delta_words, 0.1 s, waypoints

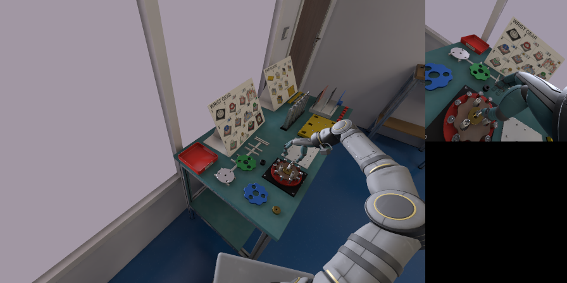R 343 546 489, -15 98 -13, -66 0 75, 40, tips 13 13 105, 20 65 106, 5 65 105. Base. Camera 1483, 0 68 73, 100 0 0

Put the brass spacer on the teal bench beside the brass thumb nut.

R right 5 down 18 near 4 tipnear 1 ccw 3 tipleft 1 close 1t500501500 B500501500
